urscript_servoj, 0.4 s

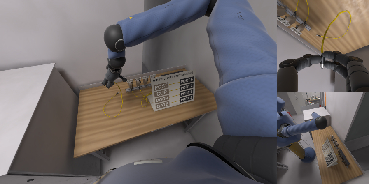R joints 111 27 -104 131 -69 -20 59, 671 20 313, 49 21 -85, -64 75 -18, 5, tips 0 -16 158, 15 9 160, -15 14 159. Torso joints 805. Base. Head -15 48. Camera 134 -26 769, 64 -17 -75, -26 -97 0
servoj([1.9331, 0.4682, -1.8144, 2.2820, -1.2115, -0.3561, 1.0344])
rq_move(247)
set_thumb([0.000, -0.016, 0.158])
set_index([0.015, 0.009, 0.160])
set_middle([-0.015, 0.014, 0.159])
set_torso([0.805])
set_base([0.000, 0.000, 0.0000])
set_head([-0.2616, 0.8388])

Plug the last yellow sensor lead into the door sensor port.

servoj([1.9709, 0.5491, -1.9289, 2.2432, -1.2267, -0.2878, 1.1846])
rq_move(255)
set_thumb([0.000, -0.009, 0.154])
set_index([0.015, 0.003, 0.157])
set_middle([-0.015, 0.008, 0.157])
set_base([0.000, 0.000, -0.0002])
